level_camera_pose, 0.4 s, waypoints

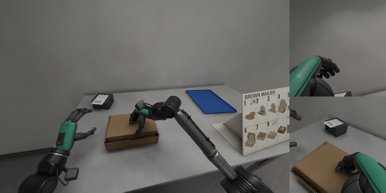R -40 376 293, -40 89 -21, -41 3 91, 55, tips 15 13 125, 21 82 125, 4 85 125, -12 95 121, -27 84 109. L -231 337 296, 30 37 88, 23 87 -45, 70, tips 14 -3 123, 21 -88 125, 4 -88 125, -13 -88 122, -28 -91 109. Base. Head -10 26. Camera 1294, 1 56 83, 100 -3 0
R490594323460589479459503591055t500500500i500500500m500500500r500500500l500500500 L442584324530537588523587455070t500500500i500500500m500500500r500500500l500500500 B500500500 E500500

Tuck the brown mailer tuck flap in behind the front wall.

R491597321464589472459512590067t500493500i500505500m500503500r500489501l500506500 L442584324530537588523587455067t500498501l500501500
